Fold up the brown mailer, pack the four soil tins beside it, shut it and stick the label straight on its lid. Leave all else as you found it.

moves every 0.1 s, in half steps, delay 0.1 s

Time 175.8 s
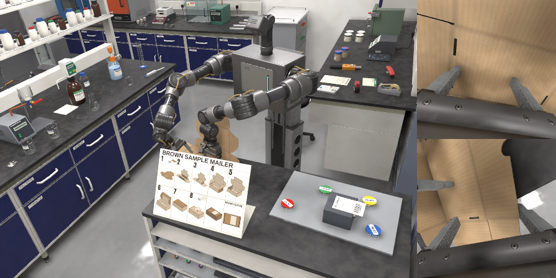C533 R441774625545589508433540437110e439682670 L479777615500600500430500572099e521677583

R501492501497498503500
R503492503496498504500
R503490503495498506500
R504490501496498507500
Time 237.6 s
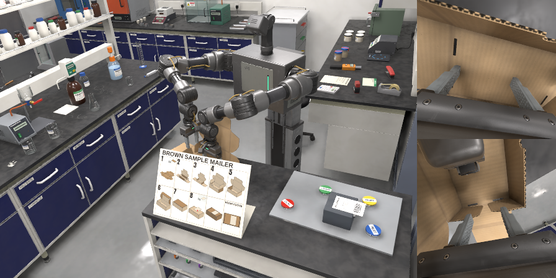C533 R453759640499600500429499430055e429663688 L479777615500600500431500572099e521677583

R467488515484476494500 L501514499
R460494520481470491503e469500580
R457498520481470488500e471506587
R458500519480470489500e474512587
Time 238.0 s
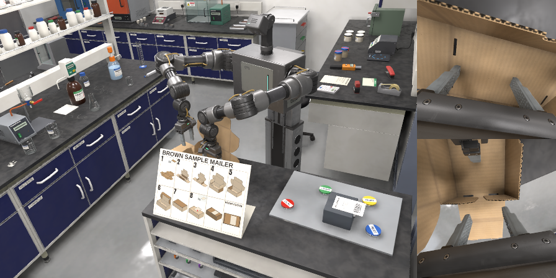C533 R446756644505599488442494419059e423663701 L479777615500600500431500572099e521677583

R460502520480468489500e479516584
R460502520480468489503
R463506523478470491500 L501516499
R464506524477470492504
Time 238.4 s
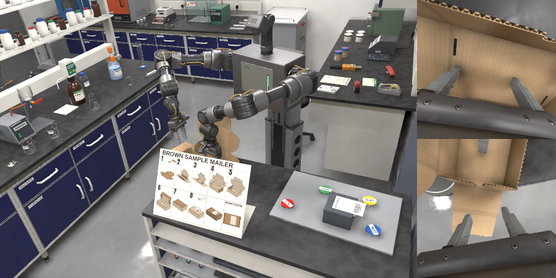C533 R438756648517596477461485409058e419665719 L479777615500600500431500572099e521677583

R466510525476470494500
R468514522476472494500 L501514499
R471516522474472495500
R473518524473472497503
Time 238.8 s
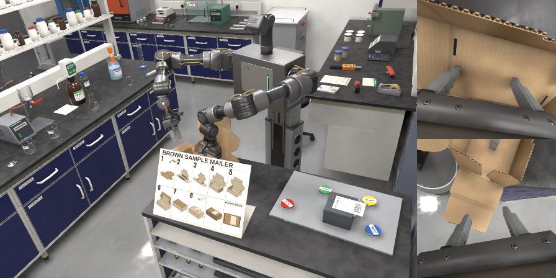C533 R432759653527590465479470407062e418670733 L479777615500600500431500572099e521677583

R474520525472474498500
R478522526472476498500
R480522525472476498500
R480526525470476500500
